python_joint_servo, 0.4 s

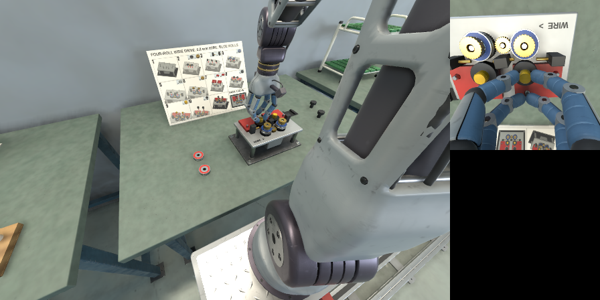R joints 21 5 123 0 52 -111, 689 -143 121, 0 0 -100, 0 100 0, 13, tips 18 -14 147, 18 15 147, -18 8 144, -18 -7 144. Torso joints 292. Base. Head -24 48. Camera 316 158 443, 61 -27 -74, -41 -91 0
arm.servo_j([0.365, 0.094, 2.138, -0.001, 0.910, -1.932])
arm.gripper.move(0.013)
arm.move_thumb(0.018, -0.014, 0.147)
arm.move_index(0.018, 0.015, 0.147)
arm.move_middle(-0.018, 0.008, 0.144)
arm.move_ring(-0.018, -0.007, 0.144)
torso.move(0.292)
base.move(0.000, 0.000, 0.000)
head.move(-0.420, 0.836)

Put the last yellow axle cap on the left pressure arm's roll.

arm.servo_j([0.365, 0.096, 2.141, -0.001, 0.904, -1.933])
arm.gripper.move(0.014)
arm.move_thumb(0.019, -0.015, 0.147)
arm.move_index(0.018, 0.016, 0.147)
head.move(-0.423, 0.836)
